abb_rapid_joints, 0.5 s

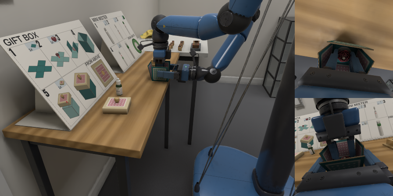R joints -54 -6 56 62 64 137, 432 -37 41, 100 1 4, 1 -100 0, 94. L joints -35 14 75 1 -89 -144, 438 -37 19, -1 -1 -100, 3 -100 1, 37. Torso joints 765. Base. Camera 276 847 354, 22 -86 -45, -97 -24 -2
T_ROB_R: MoveAbsJ [-53.7,-6.1,56.3,62.3,64.1,137.2], vmax, fine, tool0;
T_ROB_R: g_MoveTo 94.0;
T_ROB_L: MoveAbsJ [-34.8,13.7,75.2,0.8,-89.2,-143.7], vmax, fine, tool0;
T_ROB_L: g_MoveTo 36.7;
Set_torso [765.1];
Set_base [0.0,0.0,0.0];

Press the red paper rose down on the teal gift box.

T_ROB_L: MoveAbsJ [-34.8,13.3,78.8,0.8,-92.4,-143.7], vmax, fine, tool0;
T_ROB_L: g_MoveTo 30.9;
Set_base [0.1,0.0,0.0];
